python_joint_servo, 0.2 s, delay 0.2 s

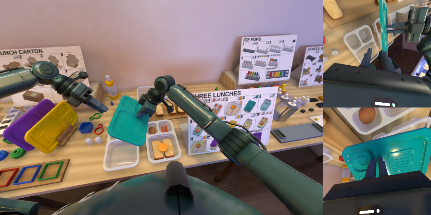R joints 53 -3 -53 73 61 -82 144, 477 147 156, -2 55 -84, -100 -4 0, 10. L joints 85 75 -91 99 127 -69 -3, 432 282 225, 1 -65 -76, -31 -72 62, 30. Torso joints 448. Base. Head 6 45. Camera 110 8 579, 71 7 -70, 10 -100 0
right.servo_j([0.933, -0.055, -0.919, 1.276, 1.057, -1.426, 2.516])
right.gripper.move(0.010)
left.servo_j([1.479, 1.308, -1.589, 1.730, 2.216, -1.207, -0.053])
left.gripper.move(0.030)
torso.move(0.448)
base.move(0.000, 0.000, 0.000)
head.move(0.099, 0.779)

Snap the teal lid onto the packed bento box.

right.servo_j([1.005, 0.056, -1.128, 1.358, 0.990, -1.667, 2.464])
right.gripper.move(0.000)
left.servo_j([1.552, 1.282, -1.623, 1.992, 1.713, -1.365, -0.304])
